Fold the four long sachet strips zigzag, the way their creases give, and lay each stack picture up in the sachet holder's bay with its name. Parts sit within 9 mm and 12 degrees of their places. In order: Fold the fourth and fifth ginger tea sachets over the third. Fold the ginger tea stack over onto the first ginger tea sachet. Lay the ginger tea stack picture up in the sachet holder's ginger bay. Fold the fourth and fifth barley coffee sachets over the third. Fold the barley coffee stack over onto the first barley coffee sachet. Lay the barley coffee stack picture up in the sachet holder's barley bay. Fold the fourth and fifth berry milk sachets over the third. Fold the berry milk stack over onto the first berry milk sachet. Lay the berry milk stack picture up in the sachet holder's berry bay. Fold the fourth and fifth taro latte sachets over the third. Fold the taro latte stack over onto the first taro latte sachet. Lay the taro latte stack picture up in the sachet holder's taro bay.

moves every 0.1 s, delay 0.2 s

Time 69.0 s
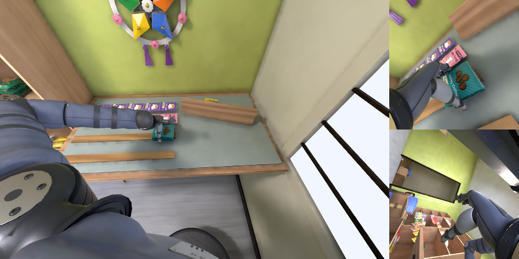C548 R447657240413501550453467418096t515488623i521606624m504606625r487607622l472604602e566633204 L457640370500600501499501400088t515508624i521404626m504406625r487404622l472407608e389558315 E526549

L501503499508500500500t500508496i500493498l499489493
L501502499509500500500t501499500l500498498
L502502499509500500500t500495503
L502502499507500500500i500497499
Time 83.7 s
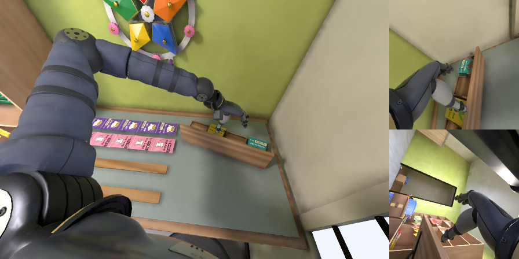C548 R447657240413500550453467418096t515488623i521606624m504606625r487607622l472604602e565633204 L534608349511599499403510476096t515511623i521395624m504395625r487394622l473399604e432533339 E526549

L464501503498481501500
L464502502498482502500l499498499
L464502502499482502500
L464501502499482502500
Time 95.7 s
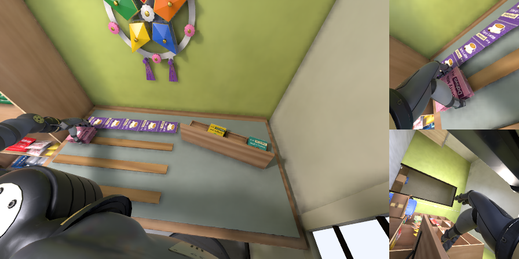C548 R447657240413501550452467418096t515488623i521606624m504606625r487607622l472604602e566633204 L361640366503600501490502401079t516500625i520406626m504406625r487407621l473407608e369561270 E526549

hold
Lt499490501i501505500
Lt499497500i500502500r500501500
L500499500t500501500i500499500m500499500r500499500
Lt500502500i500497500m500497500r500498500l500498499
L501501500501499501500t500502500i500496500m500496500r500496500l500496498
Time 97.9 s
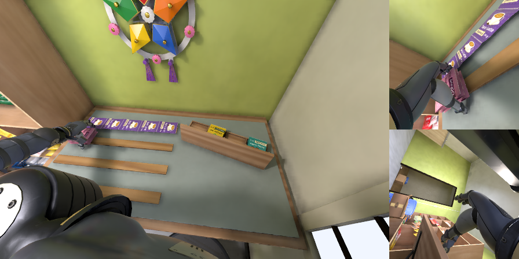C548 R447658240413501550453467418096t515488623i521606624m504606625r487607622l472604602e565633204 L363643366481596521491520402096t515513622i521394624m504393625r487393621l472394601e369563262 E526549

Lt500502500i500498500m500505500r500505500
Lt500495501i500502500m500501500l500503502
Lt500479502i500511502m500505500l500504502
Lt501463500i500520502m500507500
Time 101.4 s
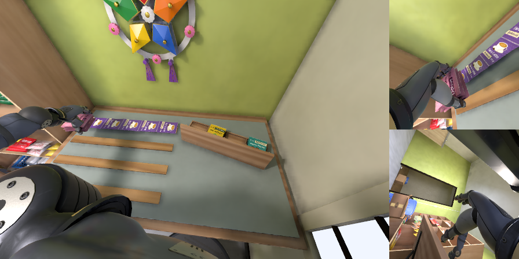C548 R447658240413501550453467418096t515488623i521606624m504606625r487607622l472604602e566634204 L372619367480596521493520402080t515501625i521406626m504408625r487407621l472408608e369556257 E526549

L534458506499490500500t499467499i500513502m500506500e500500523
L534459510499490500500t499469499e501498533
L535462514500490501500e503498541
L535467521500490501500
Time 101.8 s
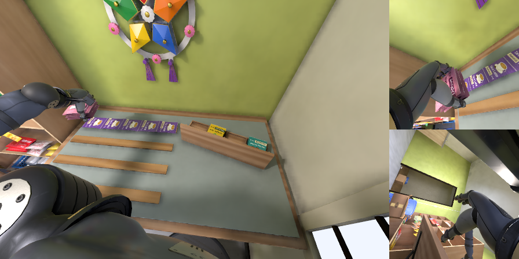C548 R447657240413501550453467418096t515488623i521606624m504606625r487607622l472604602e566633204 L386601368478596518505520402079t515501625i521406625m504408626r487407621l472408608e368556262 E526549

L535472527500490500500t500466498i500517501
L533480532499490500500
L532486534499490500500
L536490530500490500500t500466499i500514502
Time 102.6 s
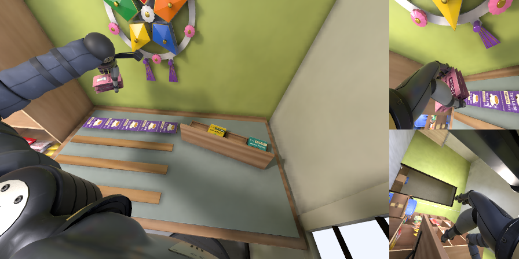C548 R447657240414501550452467418096t515488623i521606624m504606625r487607622l472604602e566633203 L416579389474596510535519408080t515501625i521405626m504408626r487407621l472408608e382550306 E526549

L553494500500490501500t500471500i500511502e541491537
L552494497500489501500t500472500e544491534
L552494495500489500500e546482529
L553496494499490500500t500469499i500514501e547467522
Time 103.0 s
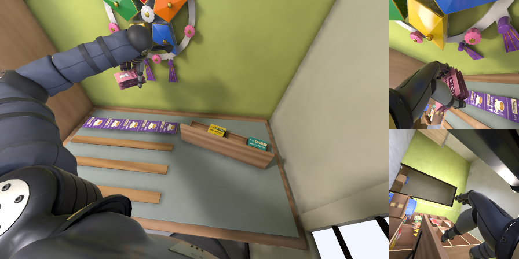C548 R447657240414501550452467418096t515488623i521606624m504606625r487607622l472604602e565633204 L441576392472596505550519416080t515502625i521406626m504408626r487407621l472408608e399547325 E526549

L553494494500490500500t500467499i500515501m500506499e550457516
L553494493500489500500e555459512
L552495492500489500500e558466508
L552497491500489500500t500469499i500512501m500505500e560473504
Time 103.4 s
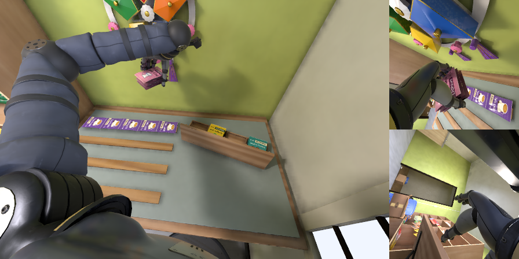C548 R447657240413501550453467418096t515488623i521606624m504606625r487607622l472604602e566633204 L464574389472596501563519425080t515502625i521406626m505408626r487407621l472408608e421534335 E526549

L552498491500490500500e562480501
L548503492500491500500t500471500i500511501e557488498
L542509492500491500500e551496497
L534518493500492500500t500473500i500510501m500505500e544503497
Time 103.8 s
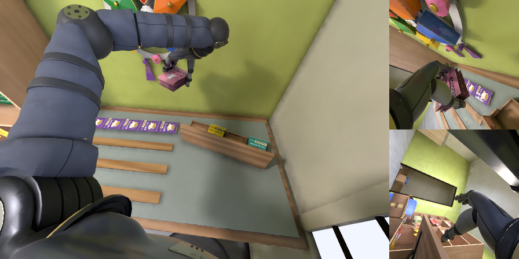C548 R447657240413500550452467418096t515488623i521606624m504606625r487607622l472604602e565633204 L484573386472596497574520436080t515502625i521406626m504408625r487407621l472408608e447522337 E526549

L527526495500492500500e537509497
L518536497500492499500m500504500e528518501
L512544498500492499500
L506550499500493500500t500474501
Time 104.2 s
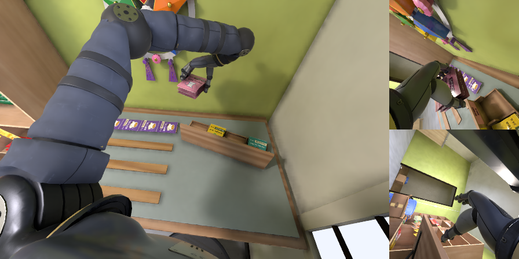C548 R447657240413500550453467418096t515488623i521606624m504606625r487607622l472604602e565633204 L502580383472596493583520448080t515502625i521406625m504408625r487407621l472408608e467523336 E526549

L502552499500494500500
L500551500500496500500
L499548500500497500500t500472500m500505500
L500541499t500471500i500511502r501507501
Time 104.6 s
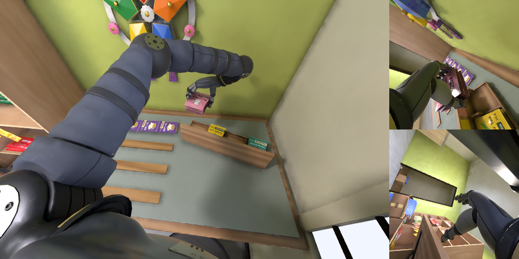C548 R447657240413501550453467418096t515488623i521606624m504606625r487607622l472604602e566633204 L506602382473596489588520457080t515502625i521406625m504407625r487407621l472408608e474536338 E526549

L500533499
L500522500t500470500i500513502
L500513500t500467499i499515501m500506500r500506500
L500505500t500465498i499517501m500507499
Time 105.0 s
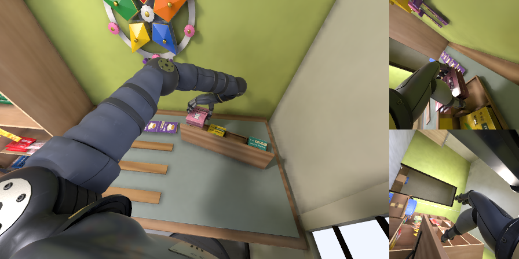C548 R447657240413501550452467418096t515488623i521606624m504606625r487607622l472604602e566633204 L506618382474596489589520459080t515502625i521405626m504407625r487407622l472408608e477549339 E526549

L500501500t500464498
Lt500465498i500515501r501507500
Lt500467499i500514502m500506500
hold
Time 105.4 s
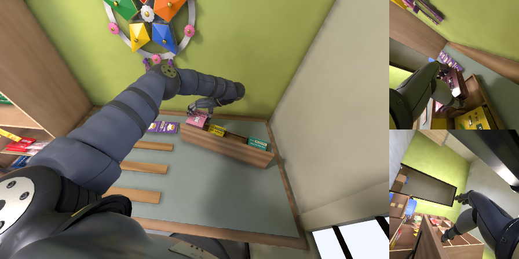C548 R447657240413501550453467418096t515488623i521606624m504606625r487607622l472604602e566633204 L506624382474596489589520459079t515501625i520406626m504408625r487407622l472408608e478551339 E526549

L499500498t500469499i500513501
L497502497t500468499i500515501
L496506497t500466499i500516501
L496511496500499500500
L497517497t500468499i500513501
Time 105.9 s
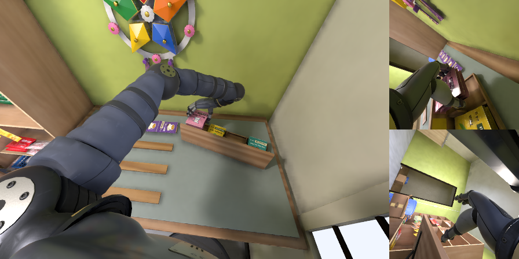C548 R447657240413501550453467418096t515488623i521606624m504606625r487607622l472604602e566633204 L505624381474596489589520459080t515501625i521406626m504407625r488407622l472408608e477551339 E526549

L499520499
L500519500t500469499
L500516500t500470500i500512502m500506500e505507497
L500511499t500471500
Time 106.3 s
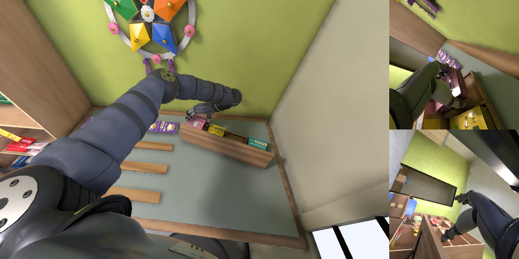C548 R447657240413501550453467418096t515488623i521606624m504606625r487607622l472604602e566633204 L504631380474596489590520460079t515501625i521406625m504407625r488407622l472408608e477555339 E526549

L500505499m500505500r500506501
L500502500t500469499i500515501m500506500
Lt500467499i500516501
L500500500t500466499m500507500
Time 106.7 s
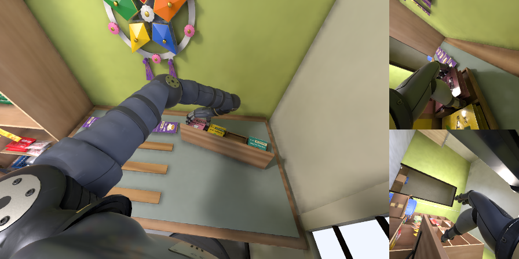C548 R447657240413501550453467418096t515488623i521606624m504606625r487607622l472604602e566633204 L504637380474596489590520460080t515501625i521405626m504407625r488407622l472408608e479558338 E526549

Lt500467499
Lt500474500i500511501m500505500r500505500
Lt500490501i500504501m500502500r500502500l500499500
Lt500501500i500499500m500499500r500499500
Lt500502500i500498500m500498500r500498500l500498499
Lt500502500i500498500m500496500r500496500l500497499
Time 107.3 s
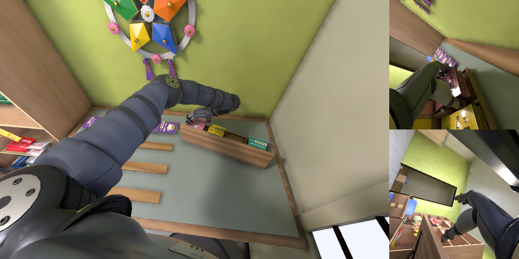C548 R447657240413501550453467418096t515488623i521606624m504606625r487607622l472604602e566633204 L504637380474596489590520460081t515502625i521405626m504407626r487406622l472408608e479558338 E526549

Lt500503500i500497500m500495500r500496500l500496498
Lt500506499i500497501m500492500r500493500l500491496
Li500496500
Li500497500
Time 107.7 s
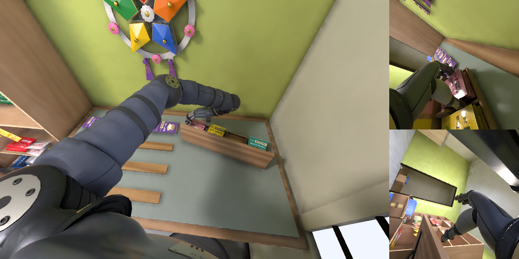C548 R447657240413501550453467418096t515488623i521606624m504606625r487607622l472604602e566633204 L504637380474596489590520460088t515505625i521402625m504403626r487403622l472404607e479558338 E526549

Lt500501500
hold
hold
L500496500t500502499i500497499m500497499r500497500l499498499
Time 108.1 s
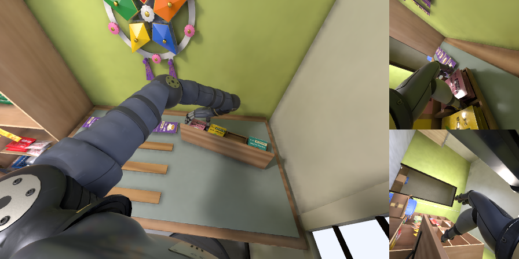C548 R447657240413501550453467418096t515488623i521606624m504606625r487607622l472604602e566633204 L504637380474596489590520460096t515510624i521398625m504397626r487397622l473398604e479558338 E526549

L499490500
L493482500t500502499m500498500
L486476501t500501500
L474476503t500499500
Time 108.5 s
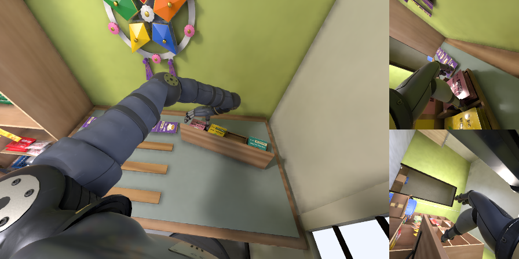C548 R447657240413500550453467418096t515488623i521606624m504606625r487607622l472604602e566633204 L503634380474596489589520460096t515512623i521396625m504395625r487395622l472397603e478557338 E526549

L463481503499502499500
L454488504499505499500e453479507
L448495504499508498500t500501500e447479503
L445499504500511497500e441482499
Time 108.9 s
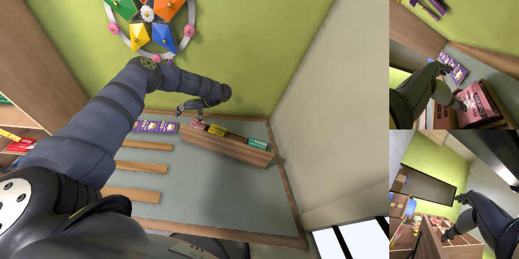C548 R447657240413500550453467418096t515488623i521606624m504606625r487607622l472604602e565633204 L491625382474596489589519458096t515511623i521395624m504394625r487394622l472396603e465548342 E526549

L445501504499514497500e436492495
L446501504499516497500e431500489
L446502504499517496500e427509482
L445502505499517496500e428513475
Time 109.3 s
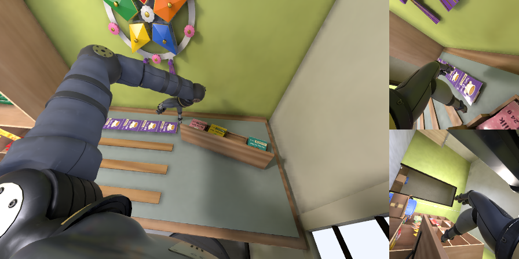C548 R447657240413500550453467418096t515488623i521606624m504606625r487607622l472604602e565633204 L467625384477597493580515442096t515512623i521395624m504395625r487394622l472396603e439542342 E526549

L445502504499516496500e431517468
L445501503500516496500e435515461
L445501504500516496500
L445501505500517496500
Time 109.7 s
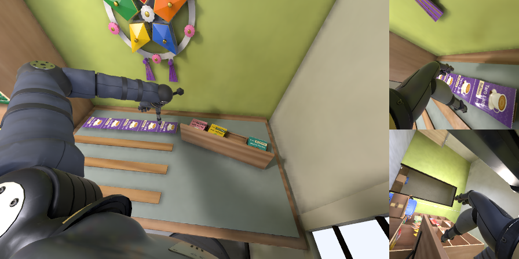C548 R447657240413501550453467418096t515488623i521606624m504606625r487607622l472604602e566633204 L446625386481598496565510425096t515512623i521395624m504395625r487394622l472396603e408547331 E526549

L445501504500517496500
L445502504500516496500
L445502504500516496500
L445501505499517496500
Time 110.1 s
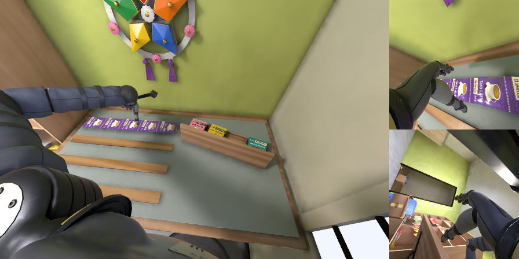C548 R447657240413501550453467418096t515488623i521606624m504606625r487607622l472604602e566633204 L419626388487599500542505409096t515512623i521395624m504395625r487394622l472396603e386551312 E526549

L445501505499517496500
L445502504500516496500
L445502504500516497500e494508483
L447501505500515497500
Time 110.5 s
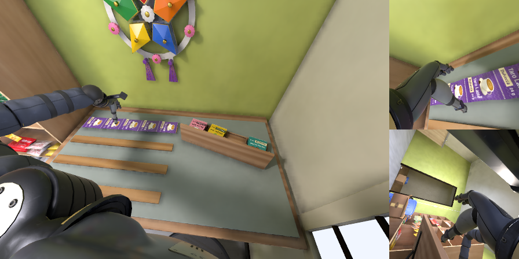C548 R447657240413501550453467418096t515488623i521606624m504606625r487607622l472604602e566633204 L396627390494600501518502402096t515512623i521395624m504395625r487394622l472396603e376555295 E526549

L450502505500514497500
L452504504500511498500
L454506504500508499500
L461509504500505499500
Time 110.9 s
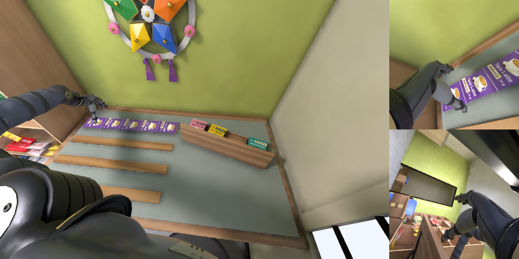C548 R447657240413501550452467418096t515488623i521606624m504606625r487607622l472604602e566633204 L373628392499600501497501400096t515512623i521395624m504395625r487394622l472396603e374557291 E526549

L469513503
L480514503
L490512502501500501500
L497507501
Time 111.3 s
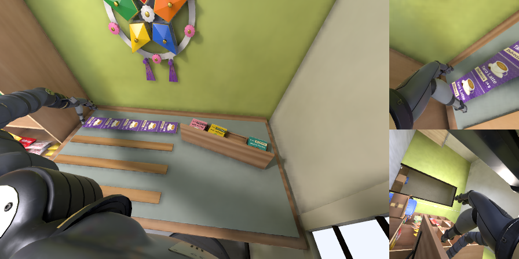C548 R447657240413501550452467418096t515488623i521606624m504606625r487607622l472604602e566633204 L357633393500600500491501400096t515512623i521395624m504395625r487394622l472396603e378555300 E526549

hold
hold
L501500500
hold
